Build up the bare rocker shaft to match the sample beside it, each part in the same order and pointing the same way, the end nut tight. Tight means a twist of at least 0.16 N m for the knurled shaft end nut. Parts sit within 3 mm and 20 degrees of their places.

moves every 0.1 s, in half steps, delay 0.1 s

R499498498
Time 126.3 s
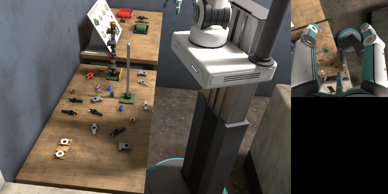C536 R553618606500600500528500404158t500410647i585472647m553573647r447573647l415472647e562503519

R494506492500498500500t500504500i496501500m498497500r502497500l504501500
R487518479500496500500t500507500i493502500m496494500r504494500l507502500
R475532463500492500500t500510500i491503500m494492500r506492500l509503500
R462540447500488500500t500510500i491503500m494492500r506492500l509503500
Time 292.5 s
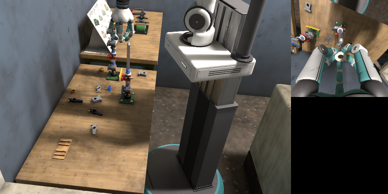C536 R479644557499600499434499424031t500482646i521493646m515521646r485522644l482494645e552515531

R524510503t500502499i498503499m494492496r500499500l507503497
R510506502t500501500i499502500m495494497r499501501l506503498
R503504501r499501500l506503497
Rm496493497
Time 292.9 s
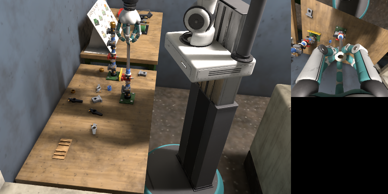C536 R486647559500600500435500424032t500481646i521493646m515522646r484522644l481494646e555515530

Rt500502499i498502499
Rm495492496r499501501
hold
Rl506503497
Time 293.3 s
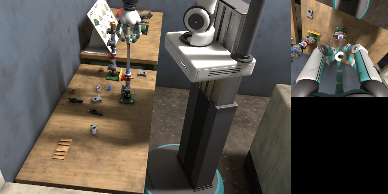C536 R486647559500600500435500424033t500481646i522493646m515522646r483523644l481494646e555515530

Rm495493496
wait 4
R500500500
hold
hold
R502502499i497503498m494492496r501499499l507504496
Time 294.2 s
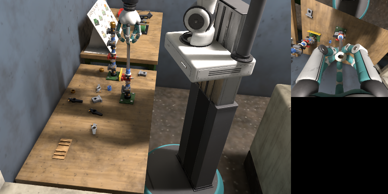C536 R486647558500600500435500424033t500481646i522493646m515522646r483523645l481494646e554515530

R502504499t500503499i496503498m493491496r502498499l508504496
R502508499m493491495
R500510500
R501508502m493490495
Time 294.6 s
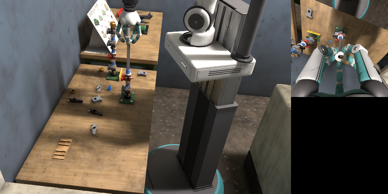C536 R486648558500600500435500424032t500482646i521494646m515522646r484522644l481495646e554515531

hold
Rl509504495
hold
hold
R500504500
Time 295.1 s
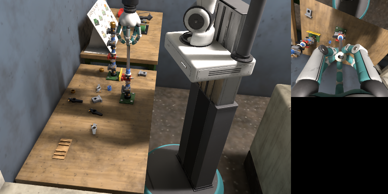C536 R486649558500600500435500424032t500482646i521494646m515522646r484522644l481495646e553515531

R502508499
R502510499i497502499
R501508502
R501508502
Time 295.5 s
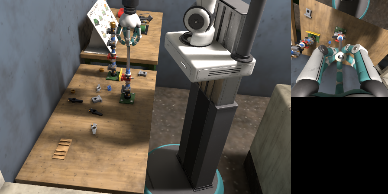C536 R486651558500600500435500424032t500482646i521494646m515522646r484522644l481495646e552515531

R502510499
R502512499
R500512500i496502498r502499499
R500510500t500503498i495501497m498495498r501498499l511503494
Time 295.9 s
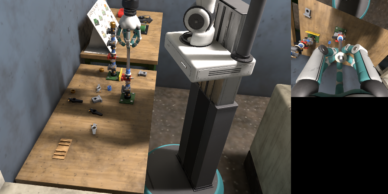C536 R486653558500600500435500424027t500482646i521494646m512518644r484522644l482495645e550515532

R502506499t500505497i493501496m498496498r502497499l509501496
Ri493501497m497496498r501497499
Ri496501498m496496498l507502497
hold
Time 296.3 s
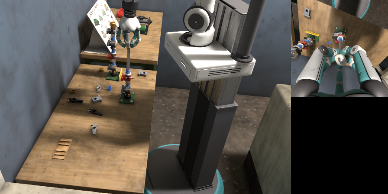C536 R486655558500600500435500424022t500485644i513496642m511516643r486519643l484495644e548516533

Rt500499500i503499501m499498499r498503501l504502498
R500502500m500499500l503502498
R498506496t500499501i503499502r497504502l502502499
R498512492t500499501i503499502m502502501r497504502l501500500
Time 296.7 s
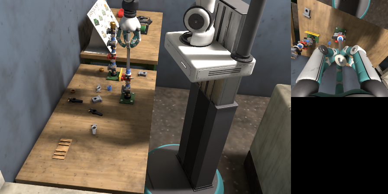C536 R486655558500600500435500424024t500484644i515495643m511516643r485520643l484495644e548516533

R499514494t500500501i502499501m501501501r499502501l501500500
R499512498
Rl501500500
R501500502
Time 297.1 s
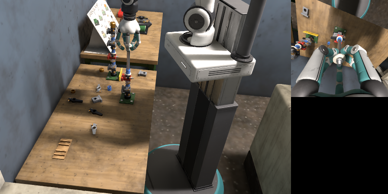C536 R486658557500600500435500424027t500484645i517494644m512517644r483523645l485495644e546516534

R501494502
R500492500t500501500i499500501
R500490500
R500490500
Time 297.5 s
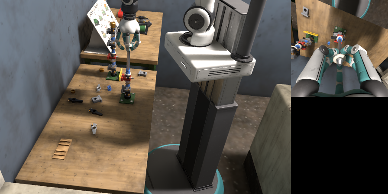C536 R485657557500600500435500424027t500484646i517494644m512517644r483523645l485495645e546516533

R500490500m500499500r500499500l502501499
R500490500t500501499
R500490500m499499500
R500492500
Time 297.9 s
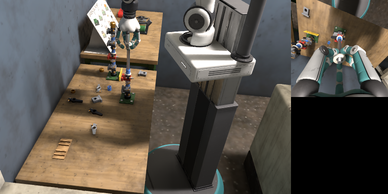C536 R485655557500600500435500424026t500485646i516494645m512516644r483523645l485495645e548516533

Rl502500500
hold
R501500502
R501504502
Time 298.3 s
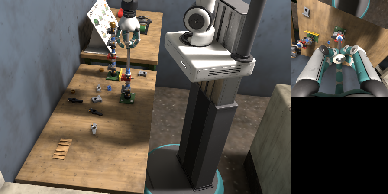C536 R485654557500600500435500424026t500484645i516494645m511516644r483523645l486495645e549515532

R500508500
R502508499
R502508499
R503508501
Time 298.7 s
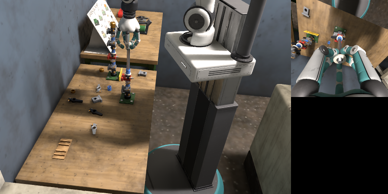C536 R485655557500600500435500424025t500485645i516494645m511516644r483523645l486495645e547516533

R501510502
R501510502
R500510500
R502510499
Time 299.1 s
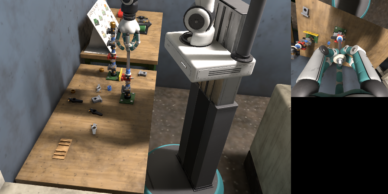C536 R485658557500600500435500424025t500485645i516494645m511516644r483523645l486495645e545516534

R502510499
R500508500
R500506500
hold
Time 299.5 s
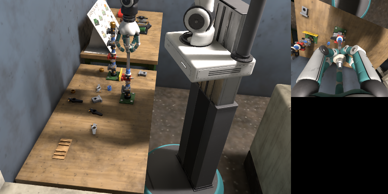C536 R485660557500600500435500424025t500485645i516494645m511516644r483523645l486495645e543517534

hold
hold
R502506504487500493500
R500510504477500485500l501500500
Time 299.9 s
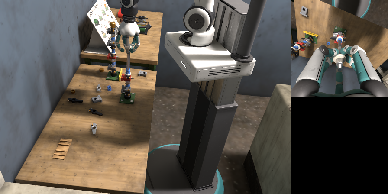C536 R485660557500600499435500424025t500485645i516494645m511516644r483523645l486495645e543517535

R498512505471500483500t500499500i501500500m500501500r500501500l499500500
R497514504471500483500m501501500r499501500l499500500
R497520504471500483500r499500500
R496526506471500483500r500499500
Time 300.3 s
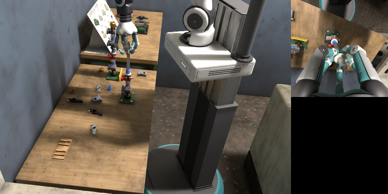C536 R485663557513597478434492425027t500484645i517494645m512516644r483523645l485495645e533520542

R498532505472500485500m499499500r501498500
R499534503472500485500t500498500i501499500r502498500l499500500
R499536503473500482500
R499536503474500484500r502498500l499499500
